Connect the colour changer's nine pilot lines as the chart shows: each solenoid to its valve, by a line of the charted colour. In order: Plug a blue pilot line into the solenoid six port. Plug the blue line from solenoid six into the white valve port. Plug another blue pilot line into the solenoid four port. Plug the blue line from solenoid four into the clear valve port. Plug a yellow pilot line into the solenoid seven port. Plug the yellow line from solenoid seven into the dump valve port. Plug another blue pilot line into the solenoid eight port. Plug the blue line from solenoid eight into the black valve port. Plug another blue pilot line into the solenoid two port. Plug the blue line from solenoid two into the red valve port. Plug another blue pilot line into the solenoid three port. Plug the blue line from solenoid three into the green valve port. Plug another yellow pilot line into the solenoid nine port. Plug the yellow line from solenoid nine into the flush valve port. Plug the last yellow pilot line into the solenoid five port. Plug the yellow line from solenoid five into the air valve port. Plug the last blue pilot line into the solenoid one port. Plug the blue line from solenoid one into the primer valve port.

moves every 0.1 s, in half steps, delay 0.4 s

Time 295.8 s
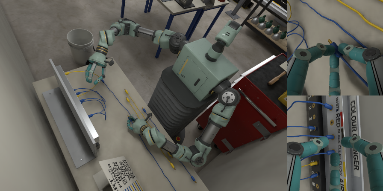C556 R467685384479554419410457494026t500479647i518510647m481511646e504675494 L528743360457563565590539521010t500514646i508495644m488491646e620723304

hold
hold
hold
hold
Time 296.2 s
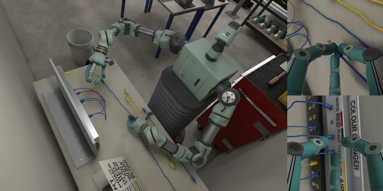C556 R467685384479554419410457494026t500479647i518510647m481511646e504675494 L528741360457563565590539521011t500514646i509495644m487492647e619721303

hold
hold
L498478498
L493460495500498500500
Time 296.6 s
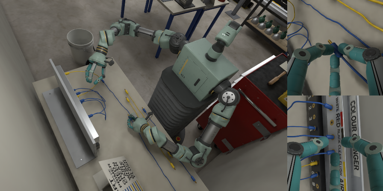C556 R467685384479554419410457494026t500479647i518510647m481511646e504675494 L528740360457563565590539521011t500515646i509494644m487492647e619721302

L479444491496490497500
L468442486491482493500
L462448487485472490500
L464460488480464488500
L469472490480460486500e448464500
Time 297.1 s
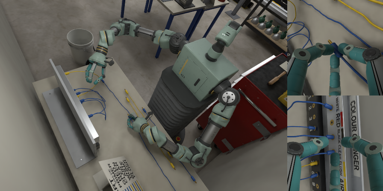C556 R467685384479554419410457494026t500479647i518510647m481511646e504675494 L527738360457563565590539521011t500515646i509494644m487492647e618720302

L471478492480458484500e446466507
L471482492482456484500
L470482490484454484500
L470486490486452484500
